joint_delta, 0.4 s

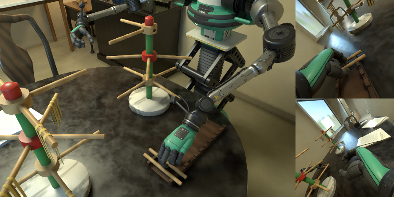R joints 63 50 -53 58 145 -57 -7, 638 -249 220, -11 96 -27, 99 11 1, 30, tips 15 24 124, 24 69 126, 6 69 125, -10 40 67, -21 39 59. L joints 82 50 -101 64 40 -22 62, 697 376 26, 26 3 -97, -96 -11 -26, 11, tips 15 -34 124, 24 -61 125, 7 -60 126, -10 -40 66, -21 -39 60. Torso joints 232. Base. Camera 1019 674 627, -50 -61 -61, -78 63 0

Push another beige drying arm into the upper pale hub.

R501500500501500500501499t500500500i500499500m500500500r500500500l500501500 L501496497492504503498489t500494499i500503500m499505499r500500499l500500499 B500500500
